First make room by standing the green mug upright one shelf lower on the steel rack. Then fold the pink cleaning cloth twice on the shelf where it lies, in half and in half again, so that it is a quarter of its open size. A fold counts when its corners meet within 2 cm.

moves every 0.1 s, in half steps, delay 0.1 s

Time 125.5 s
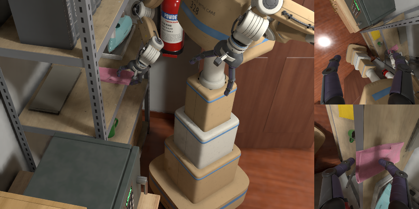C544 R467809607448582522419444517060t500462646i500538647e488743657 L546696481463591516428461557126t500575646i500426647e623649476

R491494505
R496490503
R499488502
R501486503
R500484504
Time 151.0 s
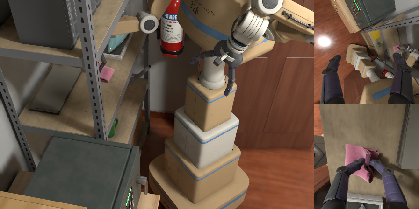C544 R431800615505598479403510521002t500490647i500509648e493744637 L546696481463591516428461557126t500575646i500426647e623649476

R496494503
hold
R501496503
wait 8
R500498504
R497498505
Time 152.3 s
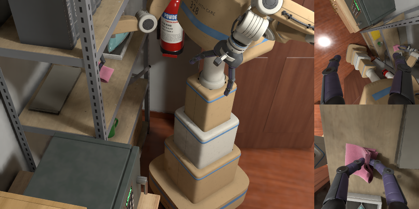C544 R430799616506597478403510521002t500490647i500509648e492743637 L546696481463591516428461557126t500575646i500426647e623649476

R496498505
hold
hold
hold
R501498503
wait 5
Rt500510496i500486494
Rt500501498i500497497
Rt500488499i500512499
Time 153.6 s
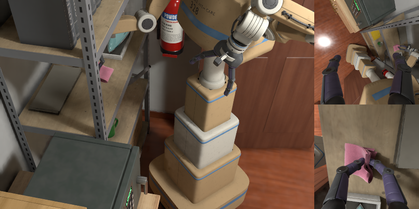C544 R429800616506597478403510521002t500490647i500509648e491742637 L546696481463591516428461557126t500575646i500426647e623649476

Rt500481499i500520499
Rt500481499i500521499
Rt500490499i500513499
Rt500497500i500505500
hold
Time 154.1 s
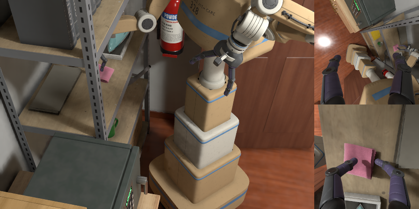C544 R429800616506597478403510521044t500469646i500529646e491742637 L546696481463591516428461557126t500575646i500426647e623649476

hold
R496496503
R493494505
R492492507499500502500
R493490505498500504500
R496486505497500505500
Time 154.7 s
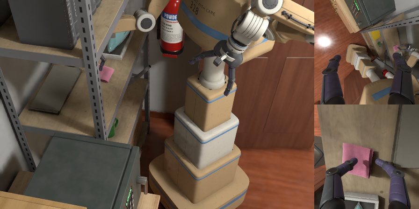C544 R427799617505597478403510521044t500469646i500530647e490742637 L546696481463591516428461557126t500575646i500426647e623649476

R500484504497500507500
R501486503497500505500
R501490503498500504500
hold
hold
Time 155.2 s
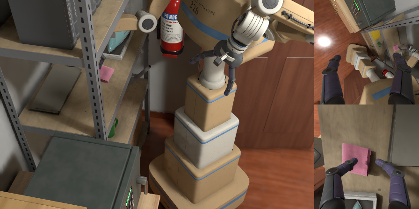C544 R427796617500597476402505520044t500469646i500530647e492743637 L546696481463591516428461557126t500575646i500426647e623649476

R510498498502500501500t500498500i500502500
R516498494t500486500i500514500
R525498490504500502500t500475500i500526500
R531500486508500502500t500474500i500529500
R534502485508500502500t500481499
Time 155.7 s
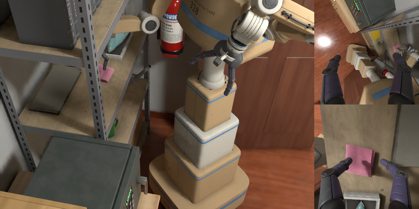C544 R431796615499598479402504521080t500451647i500548648e495745638 L546696481463591516428461557126t500575646i500426647e623649476

R534502485506500501500
R533504487506500501500t500496500i500504499
R531506486506500501500
R531506486506500501500
R530506488506500501500
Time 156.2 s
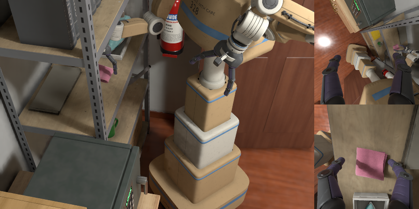C544 R439798610498599486402501521110t500437646i500563647e501749641 L546696481463591516428461557126t500575646i500426647e623649476

R525510490507500499500
R517514493505500498500
R508512497503500499500
R504508500503498499500
R502504501
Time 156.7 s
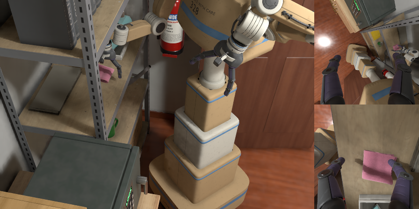C544 R444801608498600491402500521110t500437646i500563647e503750642 L546696481463591516428461557126t500575646i500426647e623649476

hold
hold
hold
R500500504
R500502504
R501502503
